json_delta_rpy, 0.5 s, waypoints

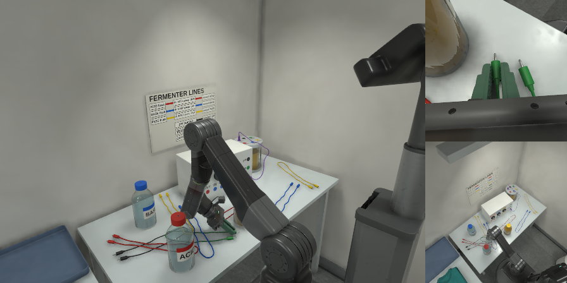R 425 -155 776, -54 -46 -70, -66 76 0, 12. Base. Camera -229 532 1537, 70 -63 -33, -68 -74 -3

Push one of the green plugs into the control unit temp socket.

{"arm": {"position": {"x": -5.0, "y": -3.7, "z": 25.9}, "rotation": {"roll": 0.0, "pitch": 0.0, "yaw": 0.5}, "grip": 0.00}}
